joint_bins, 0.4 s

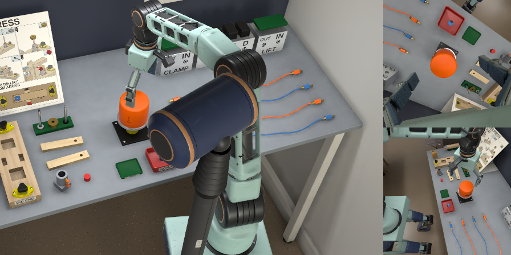R joints -6 17 21 93 -6 71 -30, 466 191 1077, 1 0 -100, -85 52 0, 138. Torso joints 329. Base. Camera -798 423 2427, 62 -20 -76, -17 -98 12

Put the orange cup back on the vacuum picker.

128 126 128 130 129 128 128 254 128 128 128 128
